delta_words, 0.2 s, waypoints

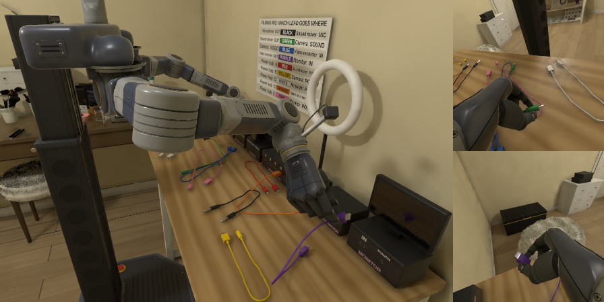R 218 351 443, 58 79 -19, -31 0 -95, 5, tips 20 32 124, 16 59 125, 6 45 62, -10 43 55, -22 42 51. L -93 500 1217, -32 94 13, 39 0 92, 0, tips 16 -36 124, 16 -58 125, 6 -45 62, -10 -42 56, -22 -42 51. Base. Camera 567, 0 43 91, 100 0 0

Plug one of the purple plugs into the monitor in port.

R right 3 down 32 near 8 tipaway 1 ccw 4 tipleft 2 close 5t501536482i509463478m500499500r500500500l501499501 L right 0 close 1t502477491i504520491m500500500r500500500l501500501 B500500500
